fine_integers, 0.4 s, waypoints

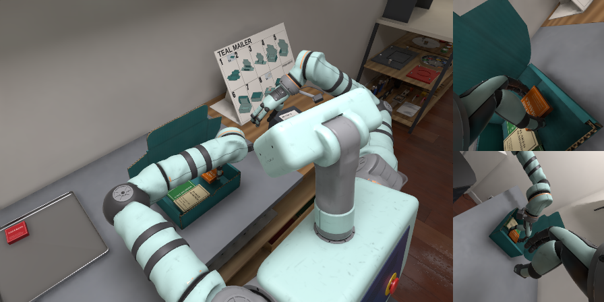R 444 -236 1043, 28 9 -96, 17 98 14, 36, tips 12 15 104, 17 64 105, 4 64 105. L 498 -65 908, -1 4 -100, -100 2 1, 54, tips 13 -7 105, 18 -73 105, 4 -73 105. Base. Camera 23 332 1575, 52 -51 -68, -70 -71 0
44410,-23622,104337,2704,28498,1653,3599,1238,1510,10425,1747,6383,10488,368,6353,10494,49795,-6489,90835,-21779,22314,488,5368,1283,-667,10485,1790,-7273,10528,373,-7318,10530,0,0,0

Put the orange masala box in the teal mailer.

44423,-23590,104340,2700,28496,1643,3623,1221,1489,10424,1749,6389,10485,370,6360,10490,49922,-6832,87267,-21823,22317,406,3895,1347,-1644,10467,1772,-6619,10522,373,-6992,10509,-1,-1,0
